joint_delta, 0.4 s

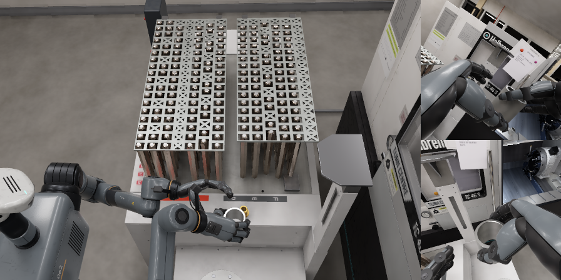R joints 71 24 -59 106 26 -92 128, 598 131 794, 34 56 -76, 85 -53 -1, 59, tips 17 10 124, 27 84 125, 6 87 125, -16 81 121. L joints -8 23 -15 138 -14 -41 105, 544 179 784, 72 -67 -20, -69 -69 -20, 90, tips 17 7 124, 28 -100 125, 6 -100 124, -17 -100 121. Torso joints 943. Camera 596 -393 1944, -6 58 -81, 100 4 -5

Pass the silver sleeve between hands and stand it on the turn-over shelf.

R499501501502500499500485t502520498i499489499m500494499r500498500 L548471474454473489498501t500500500i500500500m500500500r500500500
